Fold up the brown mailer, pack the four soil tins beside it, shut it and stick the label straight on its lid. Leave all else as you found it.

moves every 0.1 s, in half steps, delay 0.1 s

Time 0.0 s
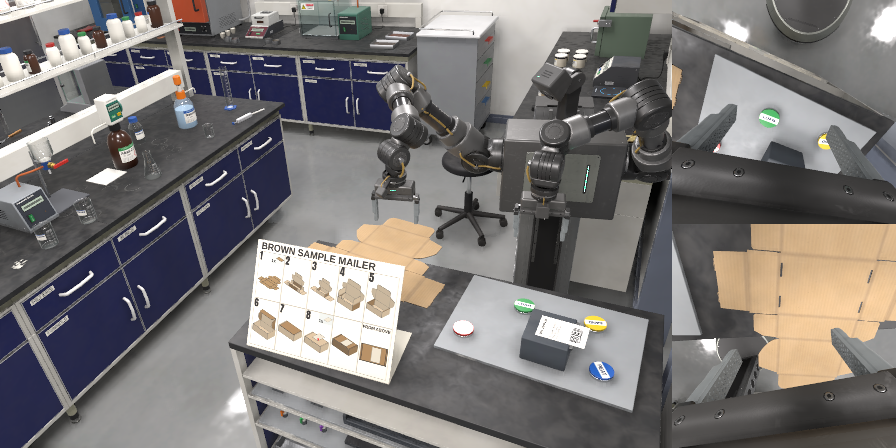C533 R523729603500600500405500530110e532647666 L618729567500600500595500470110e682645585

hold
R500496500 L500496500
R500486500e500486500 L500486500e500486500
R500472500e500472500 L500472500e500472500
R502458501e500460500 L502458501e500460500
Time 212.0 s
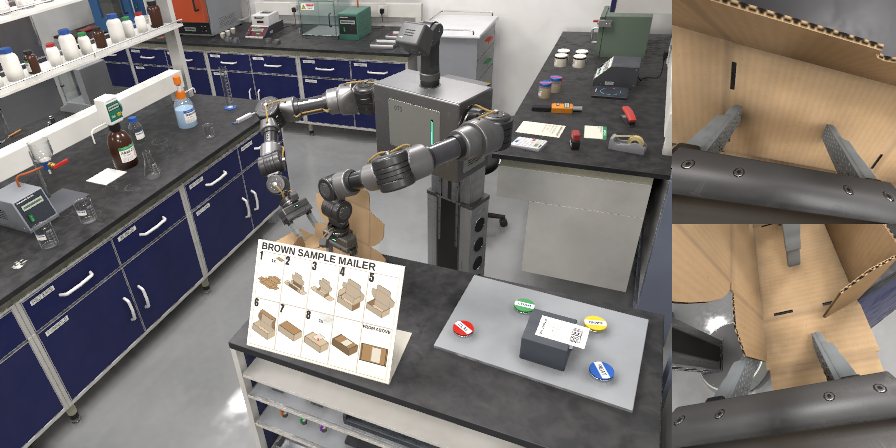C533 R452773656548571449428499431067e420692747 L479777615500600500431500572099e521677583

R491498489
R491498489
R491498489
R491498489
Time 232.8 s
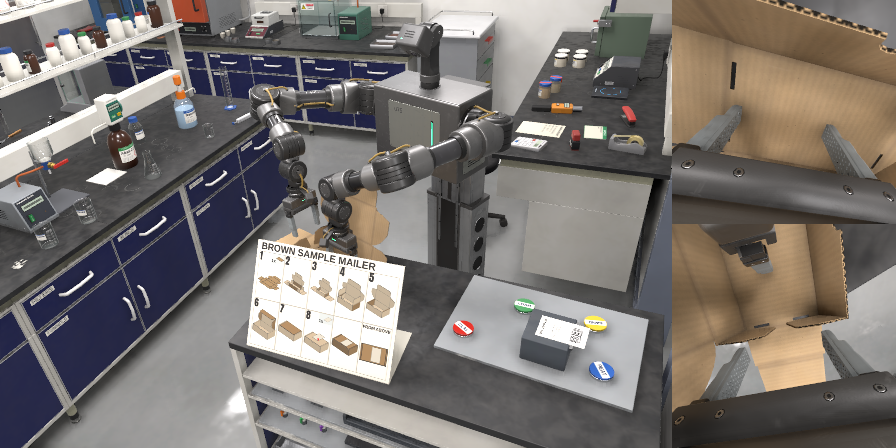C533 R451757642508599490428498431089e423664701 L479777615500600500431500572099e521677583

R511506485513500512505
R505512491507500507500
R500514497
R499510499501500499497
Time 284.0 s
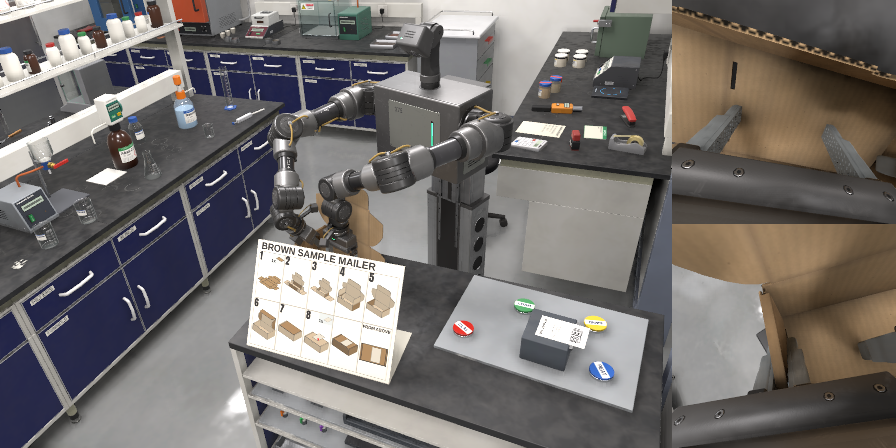C533 R459774646542582540566502425010e441679669 L479777616500600500430500572099e521677583

R499498501504502498495
hold
R499498501504502498514
R497498503504502498503
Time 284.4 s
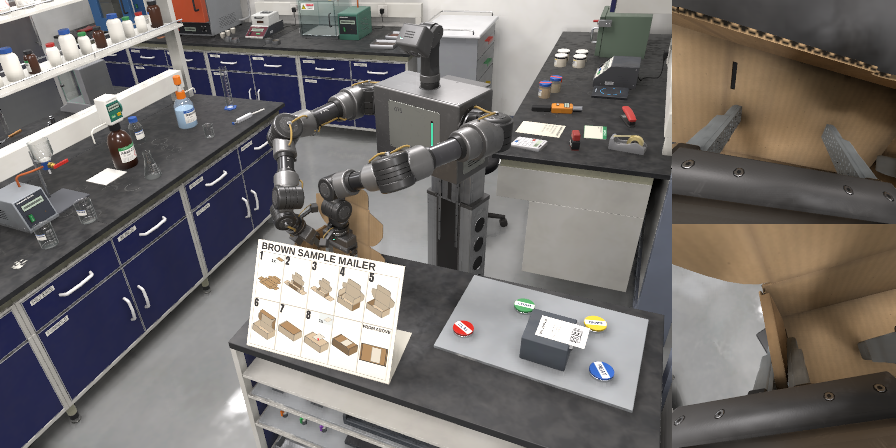C533 R459774646542582539566502425009e440679669 L479777616500600500430500572099e521677583

R497498503504502498507
hold
hold
hold
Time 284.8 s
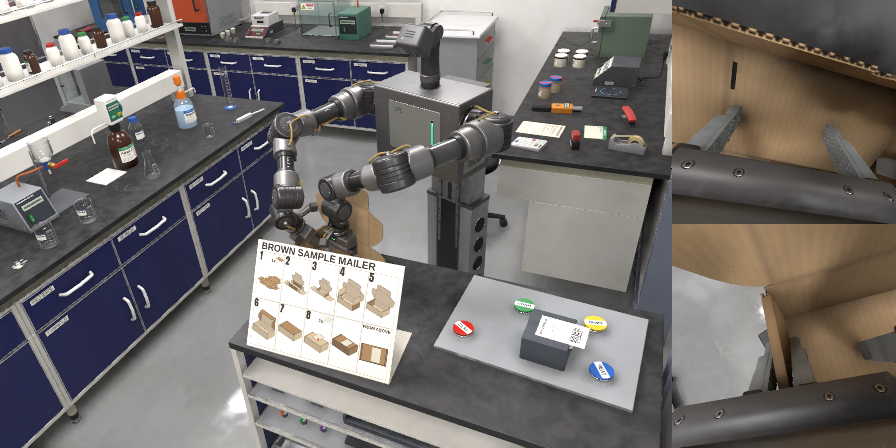C533 R458773646542581540566503425016e440678669 L479777616500600500430500572099e521677583

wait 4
R499504499501500499506
R500502497501500499505
R500500497
R500498497
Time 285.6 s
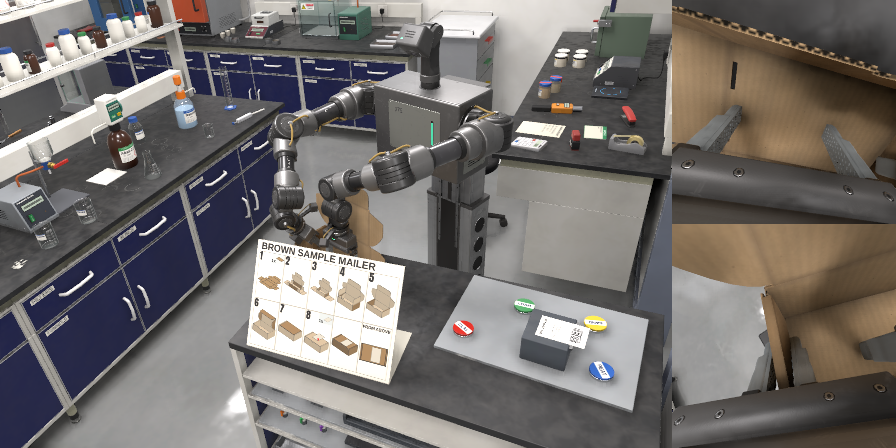C533 R458773646542581540566503425022e441678668 L479777616500600500430500572099e521677583

R500498497500500500503
R500498497
hold
hold
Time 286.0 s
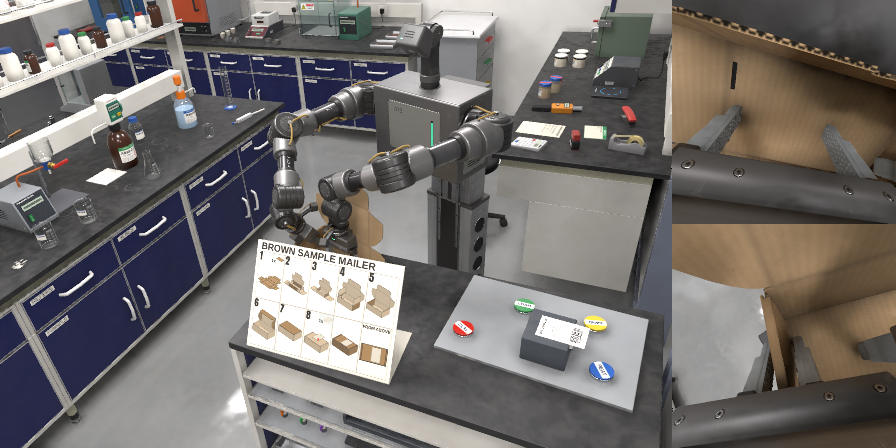C533 R459773646542581540565503425024e441678669 L479777616500600500430500572099e521677583

hold
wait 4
R497496497499500501500
R496492496494498503500
R494486495492498506500
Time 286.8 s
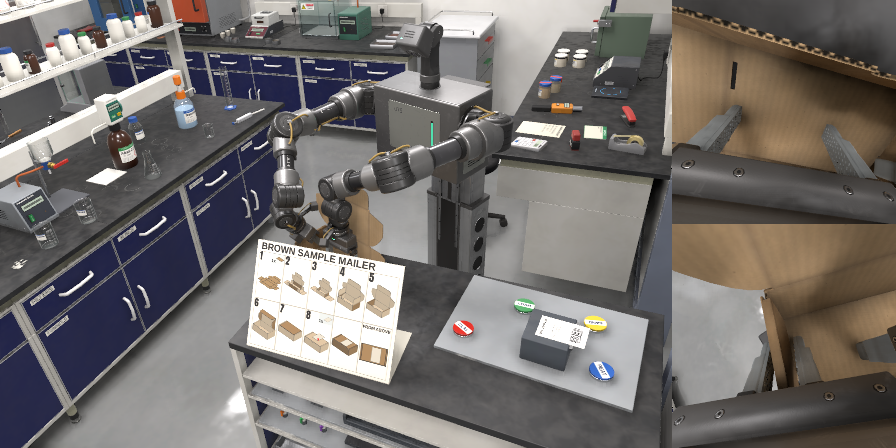C533 R459772646542582540566503425024e441678669 L479777616500600500430500572099e521677583

R493482496489498509500
R490476493486498512500
R488470492482498513500
R490472490481500515500
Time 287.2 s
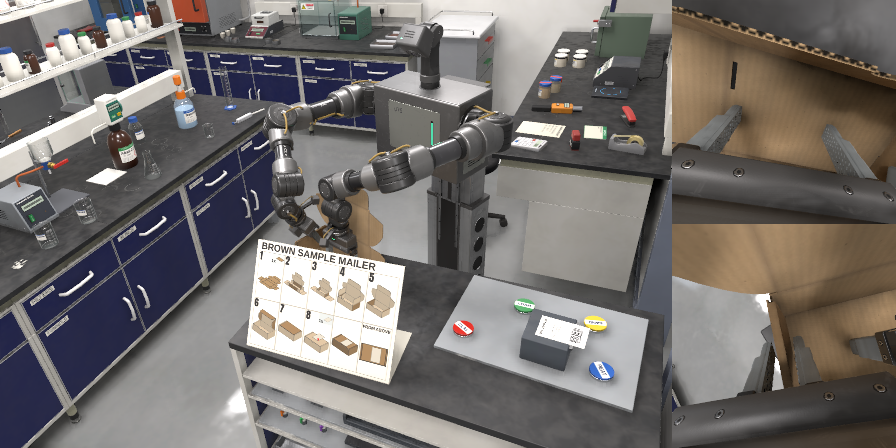C533 R457767645535588533567501426024e437672674 L479777616500600500430500572099e521677583

R490474490481500518500
R491478492481500521500
R491478492481500521500
R491480492482500519500
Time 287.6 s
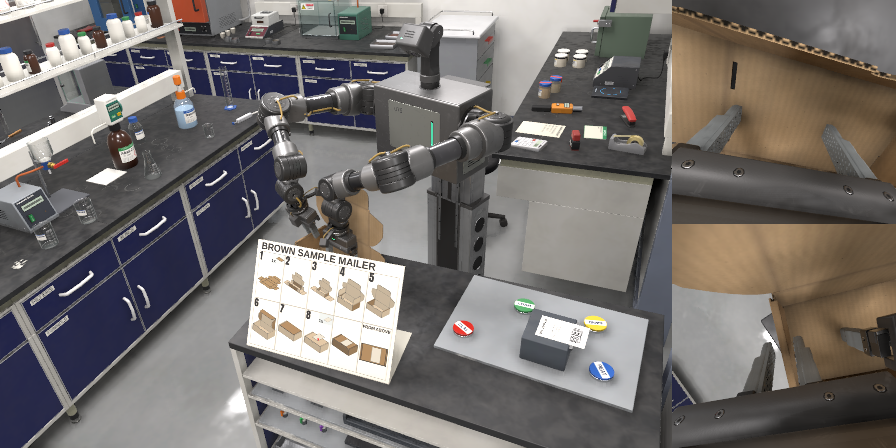C533 R456762644522595520567500426024e432666682 L479777616500600500430500572099e521677583

R491480492482500519497
R491480492482500519507
R493482493482500519505
R494488495485500516505
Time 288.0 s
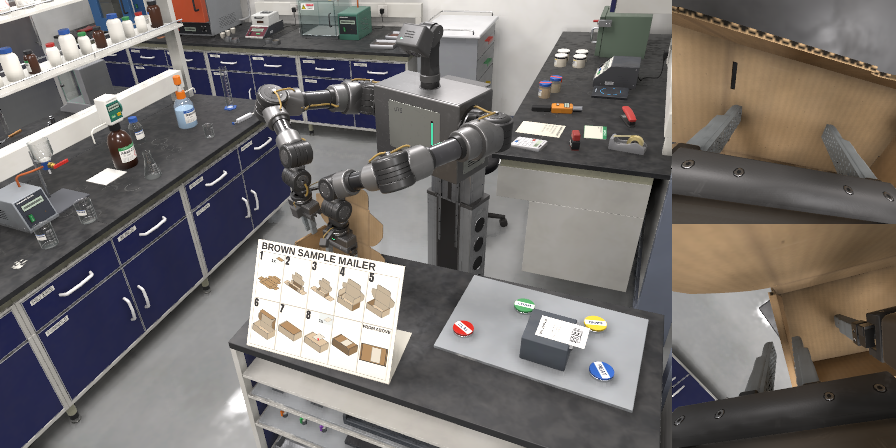C533 R454757642508599507567500426021e430660688 L479777616500600500430500572099e521677583

R494496495488500513500
R496504496493500507495
R497510497e503498497
R499508499500500500497
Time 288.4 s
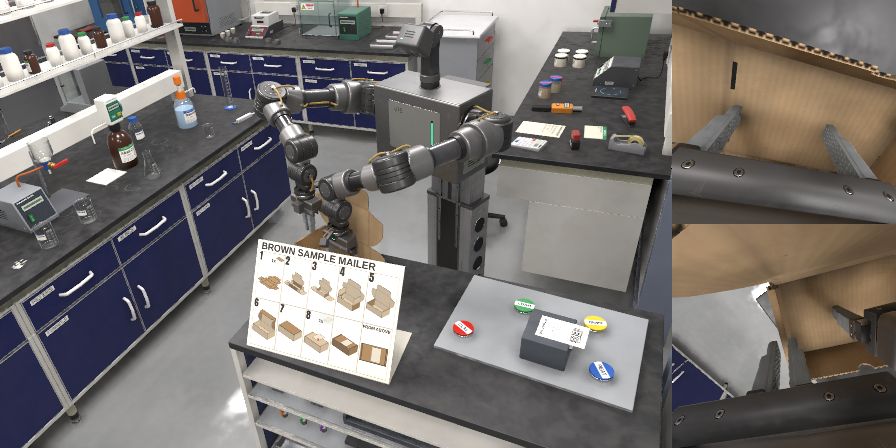C533 R454757642500600500567500426011e429658690 L479777616500600500430500572099e521677583

R499504499 L501514499
R499502499500500500497
hold
hold
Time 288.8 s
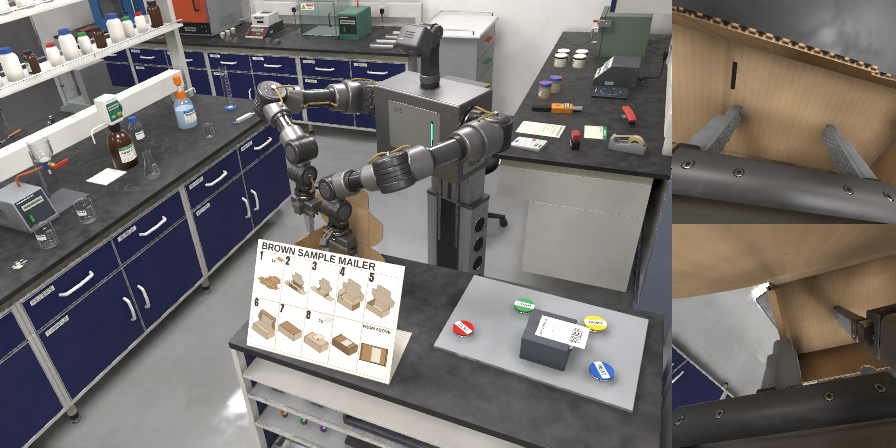C533 R454757642500600500567500426000e429658689 L479777616500600500430500572099e521677583

hold
R499504499
R499506499
R499508499
hold
R499506499
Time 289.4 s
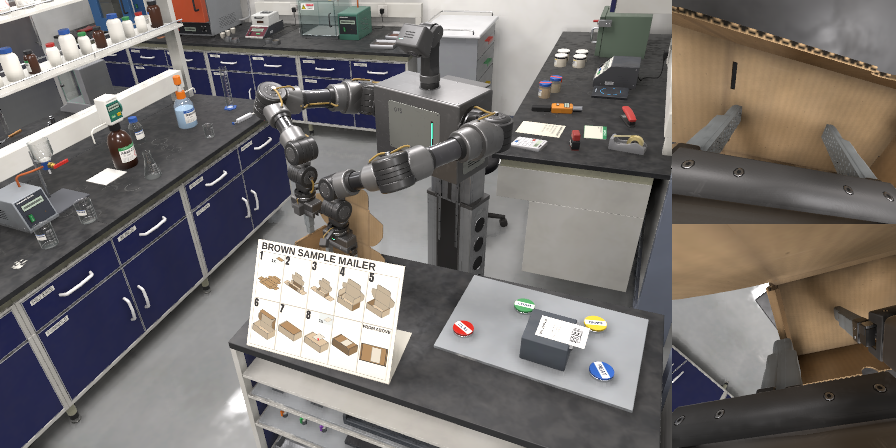C533 R454758642500600500567500426000e429659689 L479777616500600500430500572099e521677583

R499506499
R499506499
R499506499
R500506497
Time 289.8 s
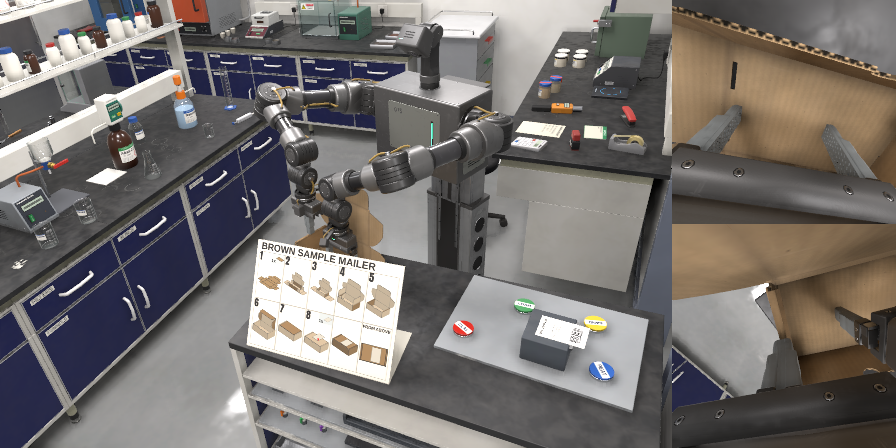C533 R453759642500600500567500426000e429659689 L479777616500600500430500572099e521677583

R500506497
R501508496
hold
R501510496
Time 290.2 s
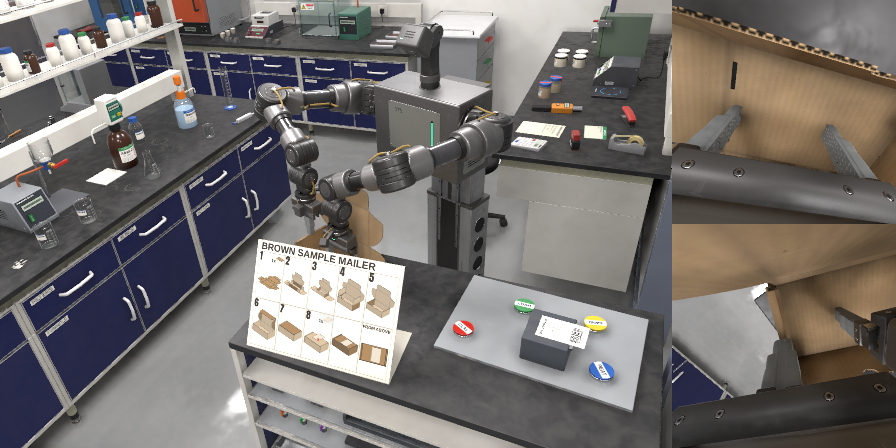C533 R454759642500600500567500426000e429660689 L479777616500600500430500572099e521677583

R501512496 L501516499
hold
R501514496
R501516496
hold
R501518496
R501520496
R501522496
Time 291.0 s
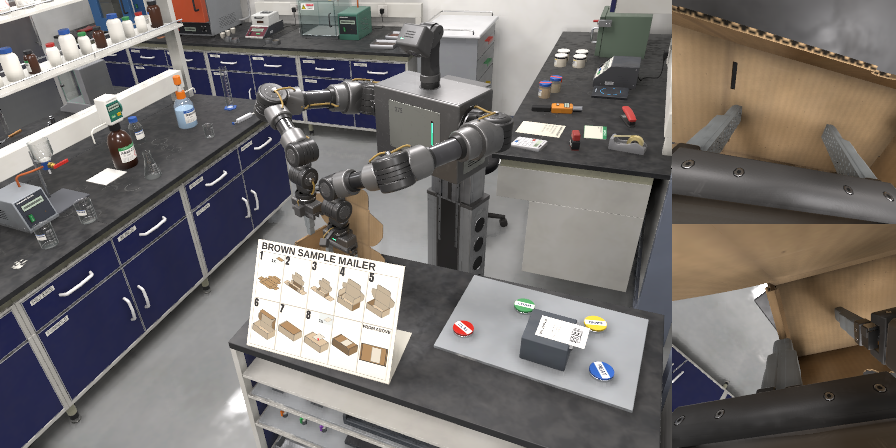C533 R454760642500600500567500426000e430660688 L479777616500600500430500572099e521678583

hold
hold
R501522496
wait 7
R501524496
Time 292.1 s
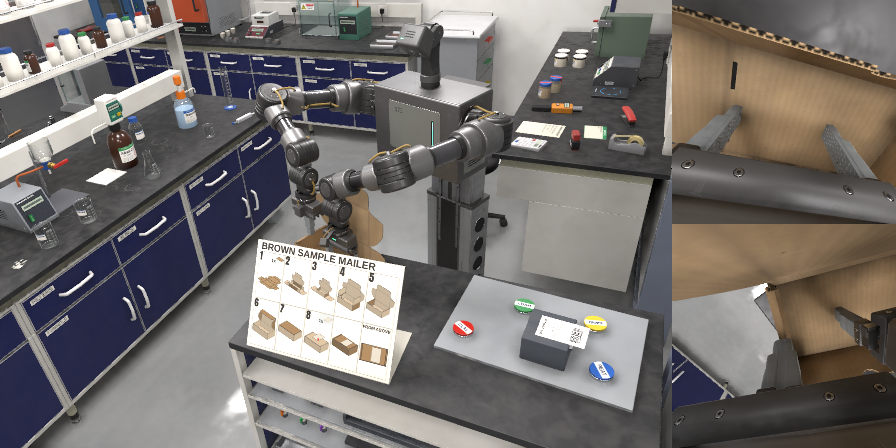C533 R454760642500600500567500426000e430660688 L479777616500600500430500572099e521678583

hold
R501526496
hold
R501528496
hold
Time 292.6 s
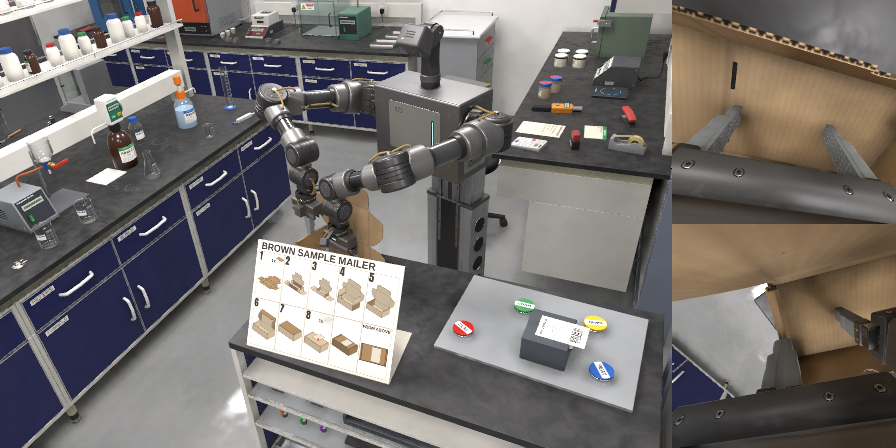C533 R454760642499600500567500426000e430660688 L479777616500600500430500572099e521678583

R501530496
R501532496
L501518499
R501534496
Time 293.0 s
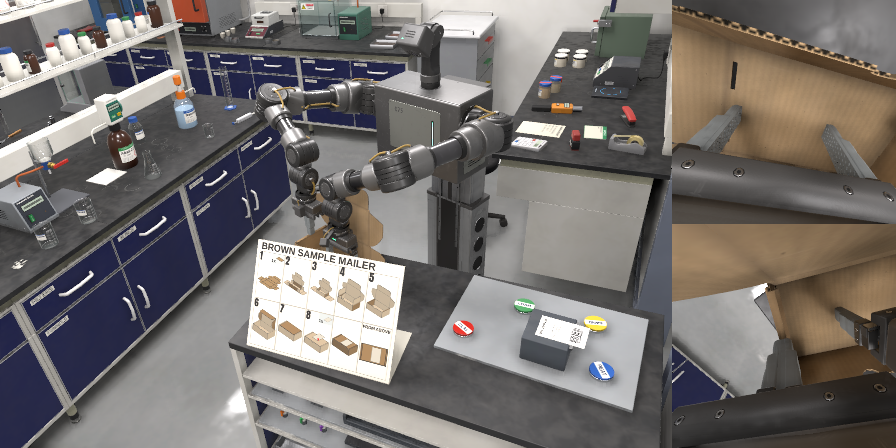C533 R454760642499600500567500426000e430660688 L479777616499600500430500572099e521678583

hold
R501536496
hold
hold
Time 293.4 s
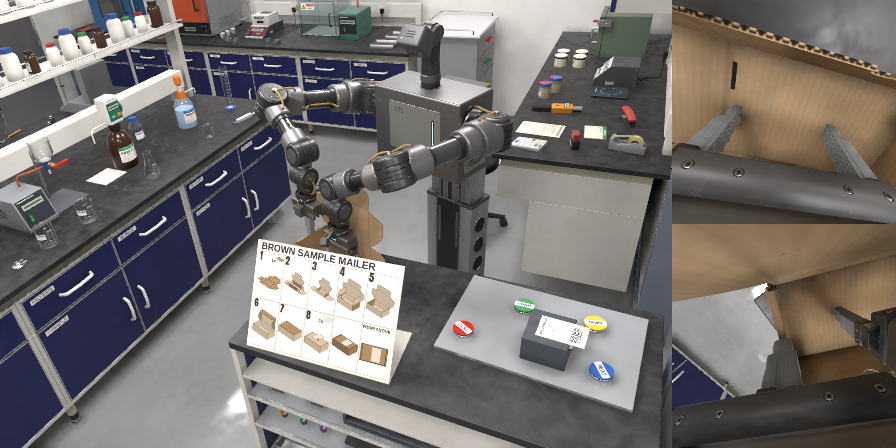C533 R454760641499600500567500426000e430660688 L479777616499600499430500572099e521678583

hold
hold
hold
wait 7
R501534496
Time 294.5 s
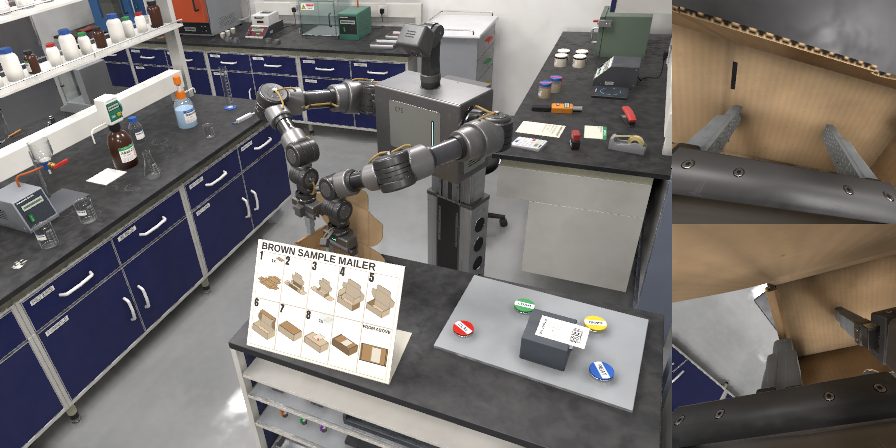C533 R454760641499600500567500426000e430660688 L479777616499600499430500572099e521678583

R501530496
R501526496
R501520496
R501516496
R501510496
R501506496 L501516499
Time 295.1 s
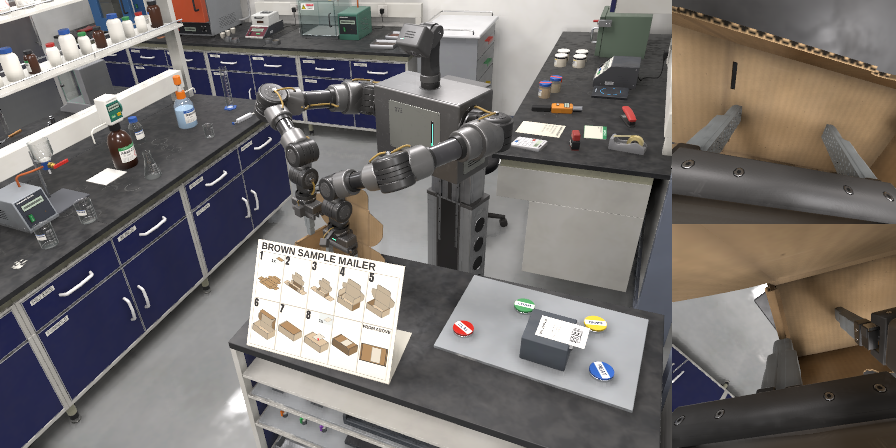C533 R454760641500600500567500426000e430660688 L479777616500600500430500572099e521678583

R501500496
R501496496
R500492497500500500508
R499492499
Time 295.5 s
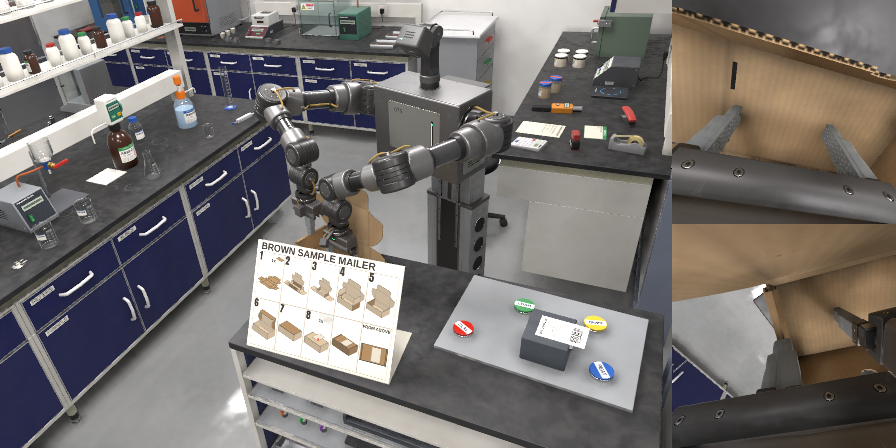C533 R454759641500600500567500426000e430660688 L479777616500600500430500572099e521678583

R497496497500500500523
R496498499
R497498500501500499514
R499508499504500496500
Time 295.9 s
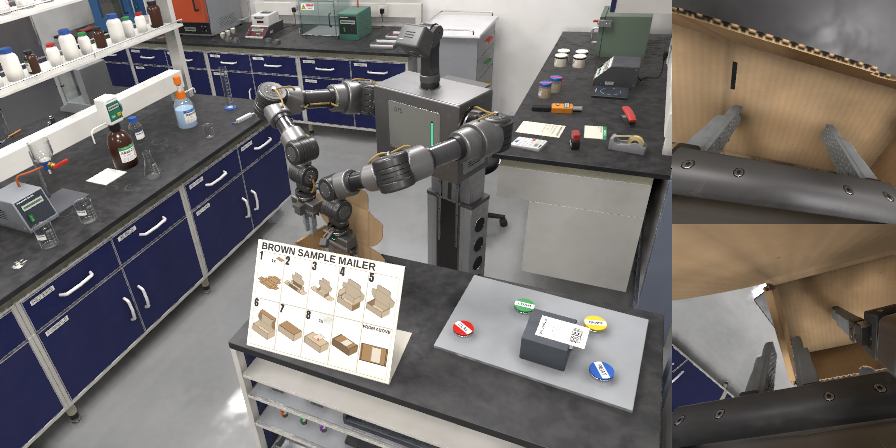C533 R454758641500600500567500426023e430659689 L479777616500600500430500572099e521678583

R499520499505500494500
R500526500507500493500
R501526501508500491500
R503528503511500488500
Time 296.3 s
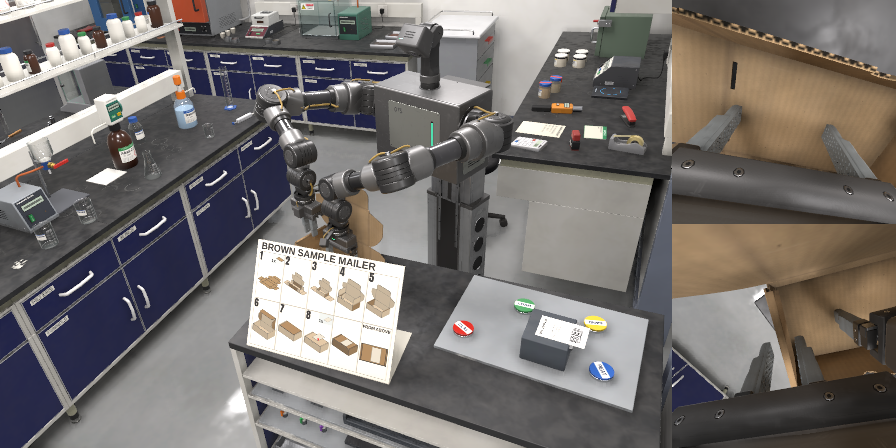C533 R454760641504600503567500426028e430661688 L479777616500600500430500572099e521677583

R504528504512500487500
R504526504514500488500
R506526505514500488500
R506526505514500488500
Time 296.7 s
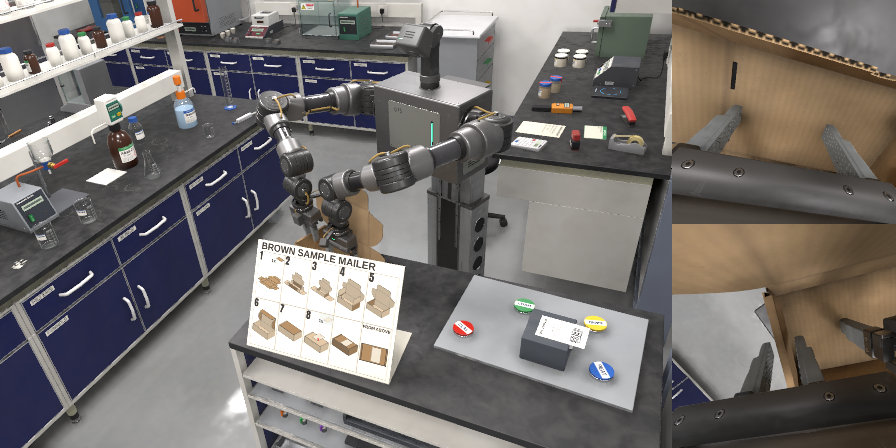C533 R455765642512599512567501426028e430666685 L479777616500600500430500572099e521677583

R507526504512500487500
R506524503511500488500
R503520503510500490500
R503514503507500493500
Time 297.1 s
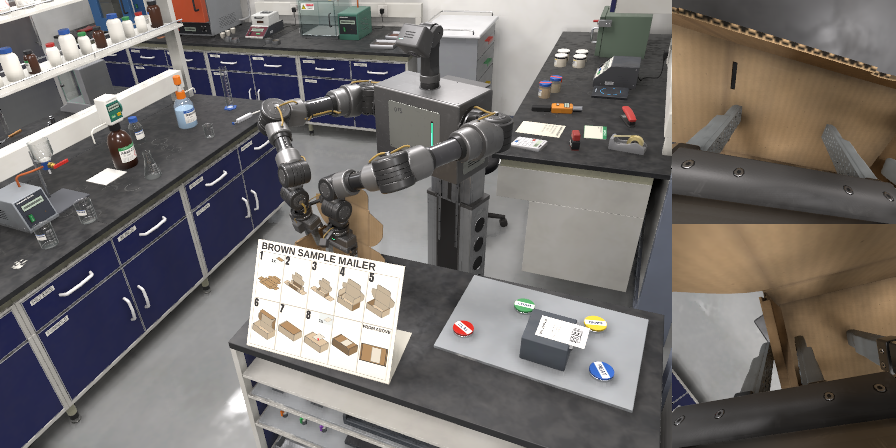C533 R457770644521596520567501426028e432671681 L479777616500600500430500572099e521677583

R501510501505500494500
hold
hold
hold
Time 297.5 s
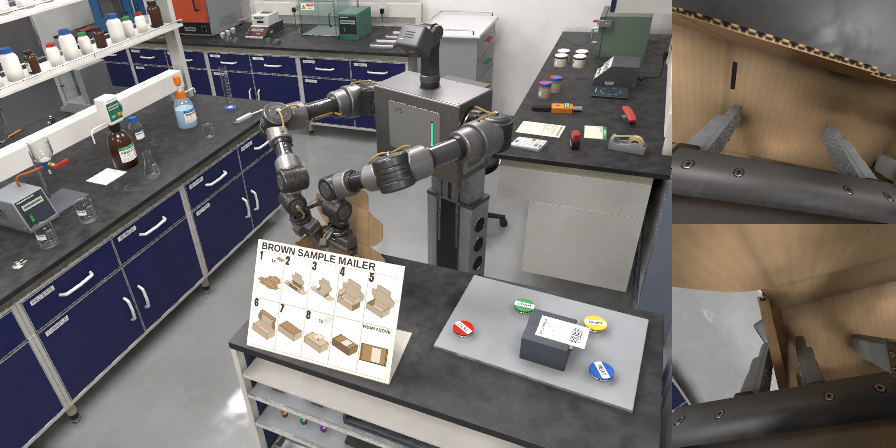C533 R457772644525594524567501426028e433673679 L479777616500600500430500572099e521678583

R499502499500498500492
hold
hold
hold
R499500499500502500496
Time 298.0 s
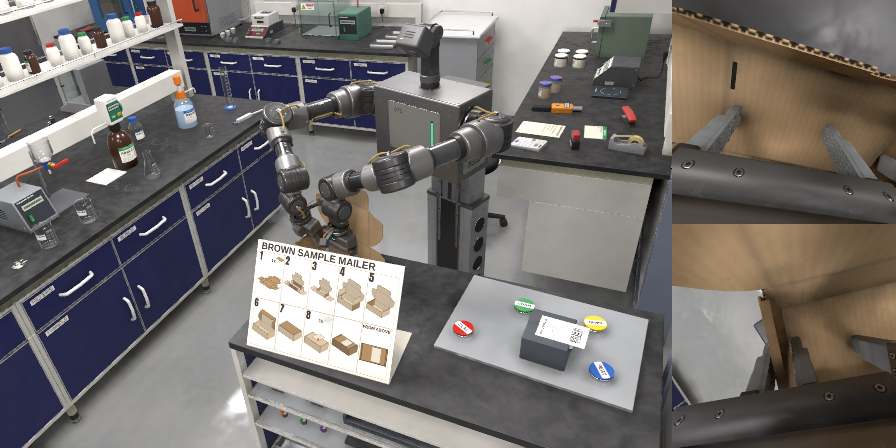C533 R457772644524594524568501426020e433673679 L479777616500600500430500572099e521678583

hold
R499502499500500500495
hold
hold
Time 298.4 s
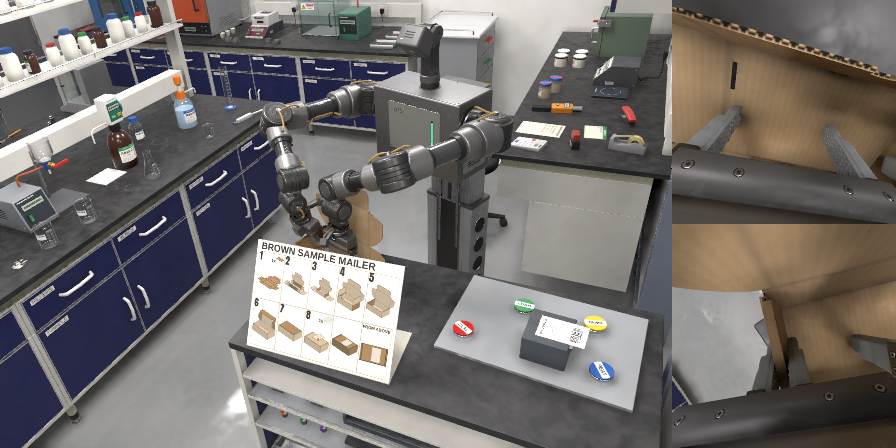C533 R457772644524594524567501426011e433673679 L479777616500600500430500572099e521678583

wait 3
R500502497500500500503
hold
hold
R499502499501500499495 L500514497
